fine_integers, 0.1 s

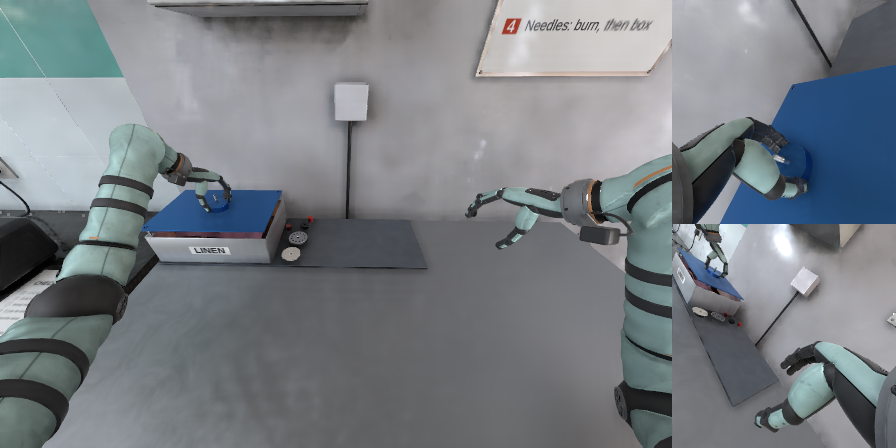R 515 -269 188, 20 26 -94, 86 41 30, 62, tips 13 2 105, 18 77 105, 3 77 105. L 679 331 131, 0 1 -100, -89 45 0, 44, tips 13 -11 104, 18 -68 105, 4 -68 105. Base. Head 1 27. Camera 180 2 447, 79 2 -61, 2 -100 0
51463,-26872,18757,16100,26065,5140,6176,1268,229,10454,1769,7669,10533,342,7663,10530,67934,33120,13074,-16481,26722,109,4379,1295,-1138,10445,1821,-6786,10538,363,-6769,10542,0,0,0,247,4734

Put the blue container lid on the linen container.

51441,-26898,18763,16102,26065,5149,6207,1272,232,10458,1770,7665,10536,364,7720,10529,67909,33133,12799,-16474,26718,101,2918,1560,-4226,9562,1689,-4720,10132,440,-5737,10331,1,4,0,266,4745
